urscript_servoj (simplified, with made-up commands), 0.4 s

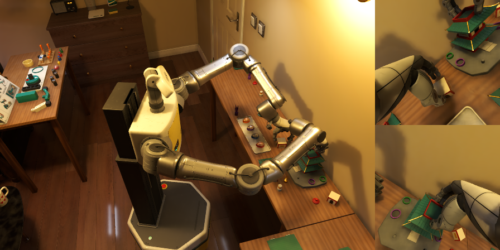R joints 82 27 -54 59 -119 69 -154, 780 28 911, 0 0 -100, 93 36 0, 48, tips 13 18 134, 26 82 136, 7 82 136, -11 47 60. L joints 96 58 -99 100 -117 59 -97, 664 185 830, 0 0 -100, -99 -15 0, 56, tips 13 -15 134, 26 -88 136, 7 -88 135, -11 -43 71. Torso joints 584. Base. Camera 424 -972 1995, -17 71 -68, 98 16 -8
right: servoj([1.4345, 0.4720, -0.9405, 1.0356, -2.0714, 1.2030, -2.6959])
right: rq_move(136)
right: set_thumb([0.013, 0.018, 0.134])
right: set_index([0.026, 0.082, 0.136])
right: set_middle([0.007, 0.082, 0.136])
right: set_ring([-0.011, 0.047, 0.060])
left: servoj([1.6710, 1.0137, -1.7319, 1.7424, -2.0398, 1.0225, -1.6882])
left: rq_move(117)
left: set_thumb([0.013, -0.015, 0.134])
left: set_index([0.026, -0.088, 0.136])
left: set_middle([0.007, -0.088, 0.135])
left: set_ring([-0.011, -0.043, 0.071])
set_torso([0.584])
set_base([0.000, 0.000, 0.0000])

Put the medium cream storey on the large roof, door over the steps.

right: servoj([1.4286, 0.4723, -0.9439, 1.0388, -2.0737, 1.1967, -2.6941])
right: rq_move(173)
right: set_thumb([0.013, 0.036, 0.131])
right: set_index([0.025, 0.073, 0.134])
right: set_middle([0.007, 0.073, 0.133])
right: set_ring([-0.011, 0.046, 0.060])
left: servoj([1.6446, 0.9991, -1.7370, 1.7413, -2.0765, 1.0130, -1.6596])
left: rq_move(113)
left: set_thumb([0.012, -0.014, 0.134])
left: set_index([0.025, -0.087, 0.136])
left: set_ring([-0.011, -0.043, 0.072])
set_base([0.000, 0.000, 0.0001])
